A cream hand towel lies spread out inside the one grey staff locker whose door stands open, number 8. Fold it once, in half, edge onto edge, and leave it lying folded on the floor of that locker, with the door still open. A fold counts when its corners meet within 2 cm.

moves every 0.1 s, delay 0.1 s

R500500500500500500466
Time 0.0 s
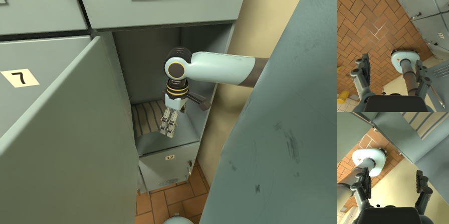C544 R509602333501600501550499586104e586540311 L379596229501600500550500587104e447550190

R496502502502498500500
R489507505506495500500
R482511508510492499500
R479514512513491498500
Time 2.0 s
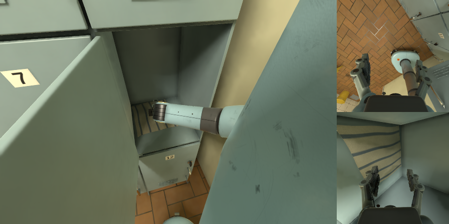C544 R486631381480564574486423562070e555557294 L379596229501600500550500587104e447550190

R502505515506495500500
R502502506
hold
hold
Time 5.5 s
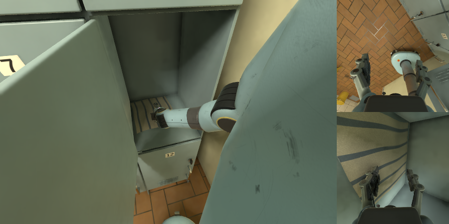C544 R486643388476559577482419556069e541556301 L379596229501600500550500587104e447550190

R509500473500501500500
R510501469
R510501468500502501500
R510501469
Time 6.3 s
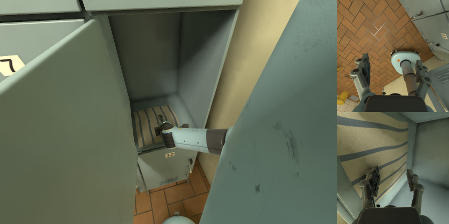C544 R493643364478559578484419557069e555559285 L379596229501600500550500587104e447550190

R509501472500501500500
R508501477500501500500
R506501485
hold
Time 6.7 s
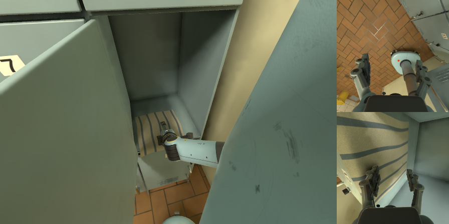C544 R497644353480559578485419557069e560559275 L379596229501600500550500587104e447550190

hold
hold
hold
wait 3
R500494500
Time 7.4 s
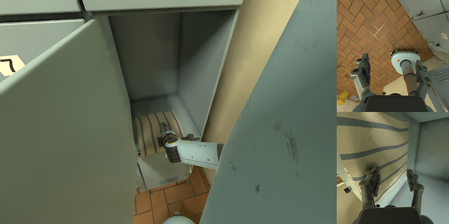C544 R497644353480559578485419557069e560559274 L379596229501600500550500587104e447550190

R500489497
R502490489501502499500
R504494478502503498500
R505497471502504497500
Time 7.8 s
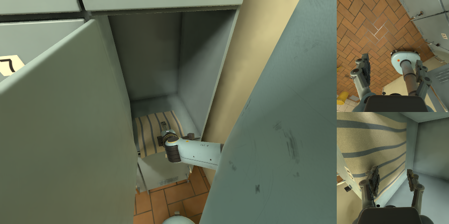C544 R497641351481559578486419557070e562558272 L379596229501600500550500587104e447550190

R506500468502504497500
R508508469503504498500
R509515473504504498500
R509523480503503499500
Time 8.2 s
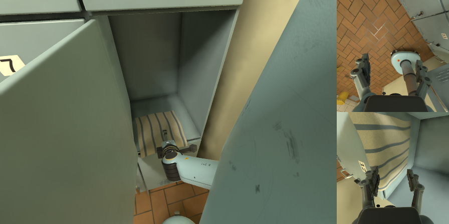C544 R500641338487557581486418556070e561558261 L379596229501600500550500587104e447550190

R507528489503503499500
R503528504503502500500
R499523515
R496514519500500500500
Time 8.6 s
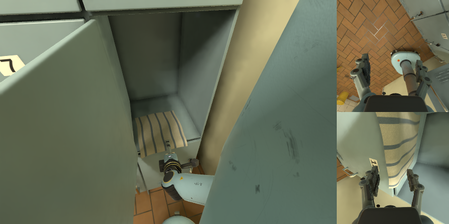C544 R502652333491553585487415551070e552559263 L379596229501600500550500587104e447550190

R496507517
R498502510
hold
hold
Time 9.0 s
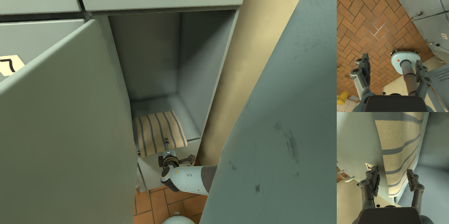C544 R501656340491552585487415551070e546560270 L379596229501600500550500587104e447550190

R500500500
R499500502
R499500505
R499500506
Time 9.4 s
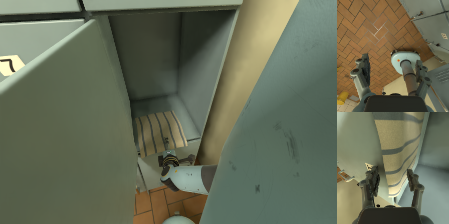C544 R501656340491553585487415551070e546560270 L379596229501600500550500587104e447550190

R500500500
hold
hold
hold
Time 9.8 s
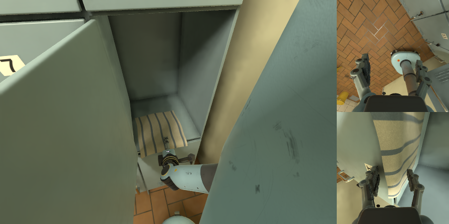C544 R501656341491553584487415552070e546560271 L379596229501600500550500587104e447550190

hold
hold
R501495499
R501491497
R501488497
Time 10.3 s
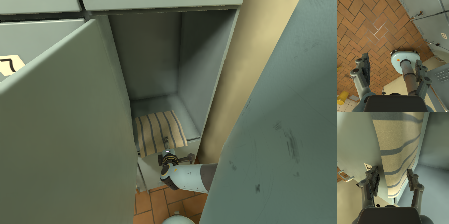C544 R501656341491553585487415551070e547560270 L379596229501600500550500587104e447550190

R501487499
R500486500
R500487500
R500489500
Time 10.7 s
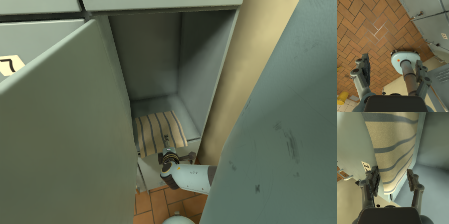C544 R501650340491553584487415552070e552560266 L379596229501600500550500587104e447550190

R500492501
R500496501
hold
hold
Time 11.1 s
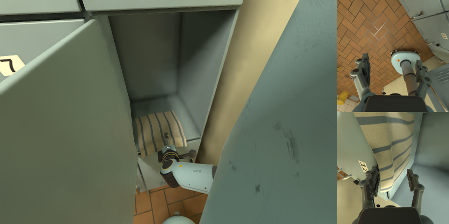C544 R501647340491553584487415552070e555559265 L379596229501600500550500587104e447550190

R500500500500500500460
R500500500500500500460
R500499500500500500460
R500499500500500500460
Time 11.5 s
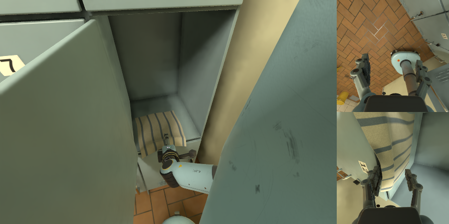C544 R501647340491553585487415551056e554559265 L379596229501600500550500587104e447550190

R501500500500500500460
R501500500500500500472
hold
hold
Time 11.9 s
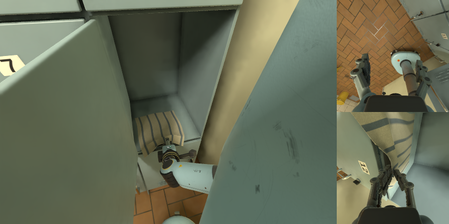C544 R501647341491553585487415551002e555559265 L379596229501600500550500587104e447550190

hold
hold
hold
hold
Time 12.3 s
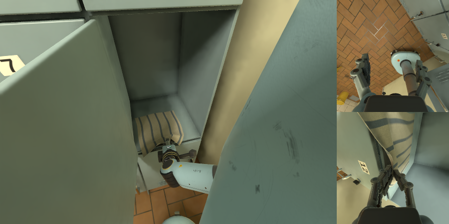C544 R501647341491553585487415551002e555559265 L379596229501600500550500587104e447550190

R499493504496500499500
R498486508491500498500
R497481512486499497500
R496480513484499496500
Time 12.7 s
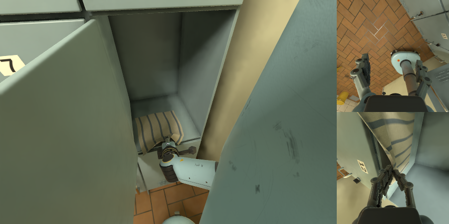C544 R501644342492558581485419557002e558559266 L379596229501600500550500587104e447550190

R495479515483500496500
R495480515482500496500
R495481515481500496500
R495482515481500495500
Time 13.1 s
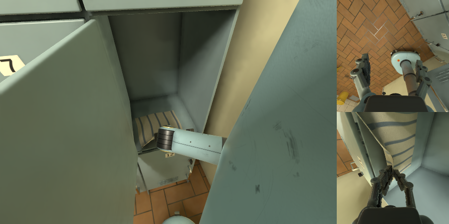C544 R499636348496577564481436575002e564558274 L379596229501600500550500587104e447550190

R495484516481500495500
R495485518482500495500
R495487519482501495500
R495489520481501495500
